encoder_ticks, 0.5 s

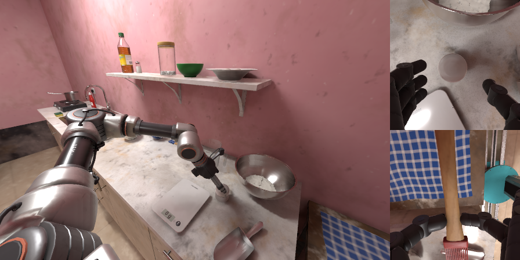R joints 97 55 -78 114 -80 104 61, 436 -255 279, 3 0 -100, -100 1 -3, 16, tips 0 -19 129, 23 87 141, 0 14 130, -23 78 145. L joints 114 64 -118 117 -95 50 -68, 533 249 187, 44 -29 -85, -55 -84 0, 79, tips 0 49 145, 23 -47 147, 0 -47 147, -23 -48 147. Torso joints 711. Base. Head 37 25. Camera 123 56 634, 72 55 -43, 61 -80 0
3151,2677,1164,3348,1137,3231,2741,16,0,-19,129,23,87,141,0,14,130,-23,78,145,3345,2779,706,3379,970,2615,1269,79,0,49,145,23,-47,147,0,-47,147,-23,-48,147,711,0,0,2048,2472,2334

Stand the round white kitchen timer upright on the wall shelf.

3151,2677,1164,3348,1137,3230,2742,1,0,-16,127,23,88,140,0,8,127,-23,78,145,3256,2716,679,3331,867,2524,1338,80,0,50,145,23,-48,147,0,-48,147,-23,-49,147,711,0,0,2048,2472,2335
